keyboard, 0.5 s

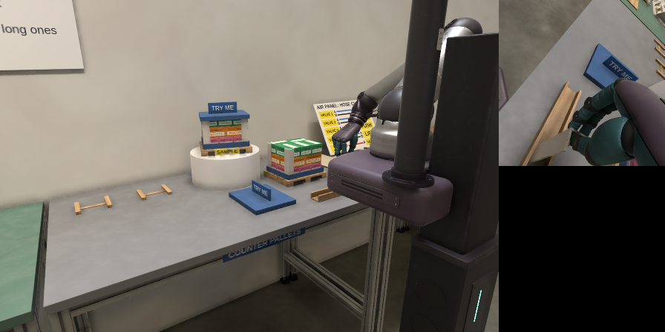R 350 327 1119, 0 100 0, -86 0 -51, 0, tips 15 40 124, 24 53 125, 6 54 125, -9 41 57, -21 40 52. Base. Camera 1275, -1 29 96, 100 3 0

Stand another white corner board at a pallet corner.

> r20 ring -1 1 0 little 0 1 -1
